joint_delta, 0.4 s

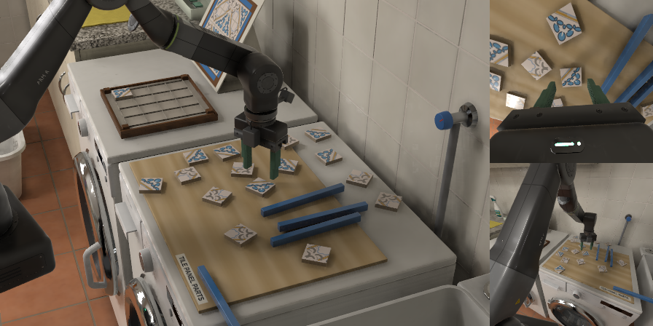R joints 14 54 67 0 59 -30, 631 -206 66, 0 0 -100, 29 -96 0, 62. Torso joints 490. Base. Camera -176 -1273 928, 49 69 -54, 81 -59 -1

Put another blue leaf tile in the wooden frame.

R501505501500496506500
